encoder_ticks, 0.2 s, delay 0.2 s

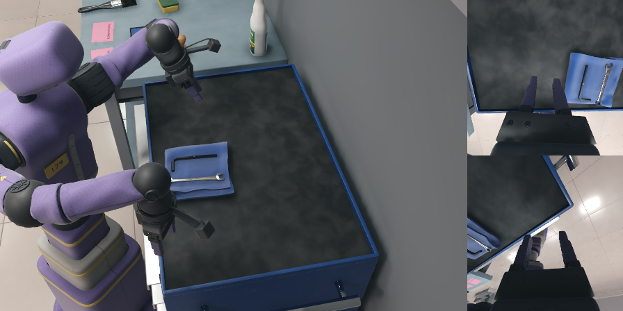R joints 114 11 -95 55 -74 100 -151, 448 -49 102, 0 0 -100, 26 -96 0, 44. L joints 130 91 -83 135 94 -116 -100, 253 315 127, 32 25 -91, 64 -77 1, 25. Torso joints 341. Camera 856 -388 906, -39 55 -74, 83 56 -1
3349,2177,969,2672,1203,3183,328,44,3523,3086,1103,3587,3122,732,905,25,341

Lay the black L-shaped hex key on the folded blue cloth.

3346,2178,968,2677,1202,3179,331,44,3498,3125,1142,3573,3110,719,847,25,343
